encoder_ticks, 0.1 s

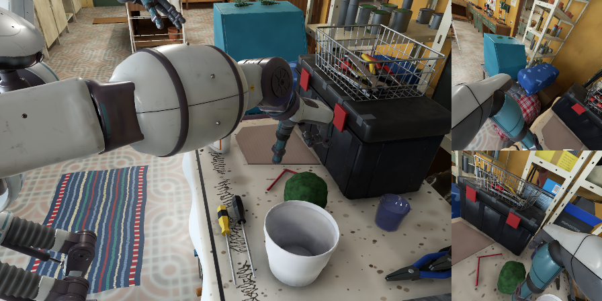R joints 0 134 40 99 105 -39 37, 837 -253 216, 10 15 -98, 98 15 12, 73, tips 21 -6 153, 22 122 155, 8 54 93. L joints 54 123 19 134 94 -65 137, 571 299 365, 60 -46 -66, -48 -86 17, 119, tips 21 13 152, 30 -130 154, 6 -130 154. Torso joints 287. Camera 557 -824 648, 14 80 -58, 99 -17 0
2046,3568,2503,3171,3241,1603,2466,73,21,-6,153,22,122,155,8,54,93,2663,3453,2264,3577,3121,1303,3603,119,21,13,152,30,-130,154,6,-130,154,287

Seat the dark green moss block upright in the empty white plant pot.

1976,3594,2550,3102,3304,1567,2304,72,22,-7,153,22,122,155,8,54,93,2664,3452,2264,3577,3122,1303,3602,119,21,13,152,30,-130,154,6,-130,154,287
